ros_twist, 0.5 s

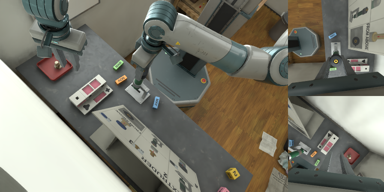R 755 -301 978, 0 0 -100, 41 -91 0, 34. L 599 -106 957, 0 0 -100, 100 3 0, 42. Camera 919 11 1543, -39 -8 -92, -59 78 18

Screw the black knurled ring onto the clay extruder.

right_twist: {linear: {x: 0.000, y: 0.000, z: 0.000}, angular: {x: 0.00, y: 0.00, z: 0.00}}
right_gripper: {position: 0.034}
left_twist: {linear: {x: -0.001, y: 0.000, z: -0.006}, angular: {x: 0.00, y: 0.00, z: 0.00}}
left_gripper: {position: 0.032}
